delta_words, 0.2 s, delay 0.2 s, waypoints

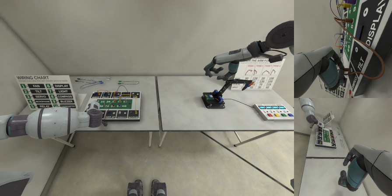R 370 350 430, 0 100 0, -82 0 57, 9, tips 24 37 133, 26 79 136, 9 54 93. L -464 663 416, -80 59 12, -9 9 -99, 0, tips 22 -49 132, 28 -67 134, 9 -55 79. Base. Head 0 51. Camera 740, 0 77 63, 100 0 0

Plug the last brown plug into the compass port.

R left 1 away 2 tipaway 0t500500500i500500500m500500499 L down 11 near 7 tipnear 1 tipleft 1t505485491i502516491m500501501 B500499500 E500499
